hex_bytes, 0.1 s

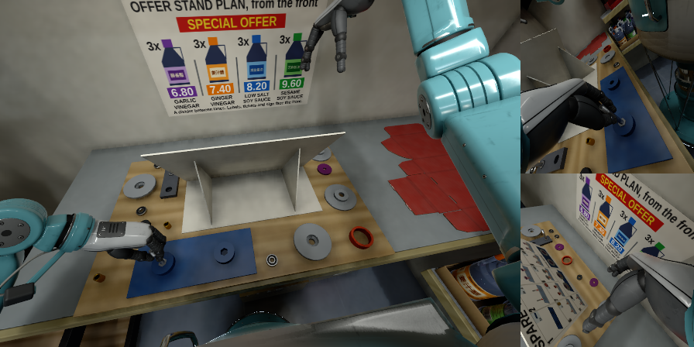R 142 166 479, -10 93 -35, -48 26 84, 96, tips 15 -12 123, 21 106 124, 4 106 125. L -245 444 141, 9 99 -6, -92 6 -39, 0, tips 16 -42 124, 25 -60 126, 6 -52 125. Base. Camera 527, 0 75 66, 100 0 0

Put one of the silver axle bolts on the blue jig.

8008008008008008000008008008008008008008008008007FC80180F800800800FCF8098128028008008007FF7EC7FD800800800
